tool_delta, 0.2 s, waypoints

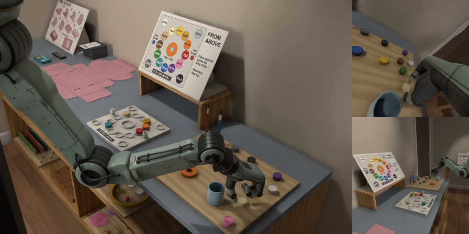R 224 781 831, 3 100 1, 95 -4 31, 22, tips 19 27 148, 20 84 150, 8 52 90, -13 48 80. Base. Camera 831, 1 51 86, 100 -2 0

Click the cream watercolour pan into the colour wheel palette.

R500499516499501500496t500503500i501496500m500500500r500500500 B500500500
